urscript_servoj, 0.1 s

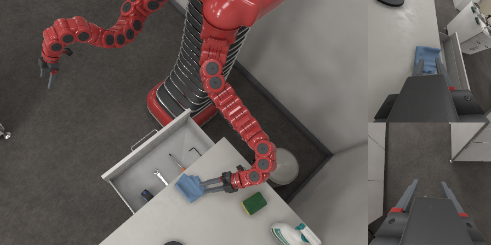R joints 30 18 -28 21 -40 -37 -12, 734 -223 285, 48 -4 -87, -8 -100 0, 60. L joints 41 22 22 7 70 -38 -48, 503 585 240, 67 -43 -61, 0 -82 57, 30. Torso joints 638. Camera 739 561 1395, -29 -21 -93, -75 66 9
servoj([0.5298, 0.3103, -0.4861, 0.3635, -0.6991, -0.6454, -0.2042]) # right
rq_move(65) # right
servoj([0.7173, 0.3922, 0.3909, 0.1288, 1.2300, -0.6709, -0.8304]) # left
rq_move(158) # left
set_torso([0.638])

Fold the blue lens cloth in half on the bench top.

servoj([0.7228, 0.3957, 0.3886, 0.1268, 1.2223, -0.6734, -0.8337]) # left
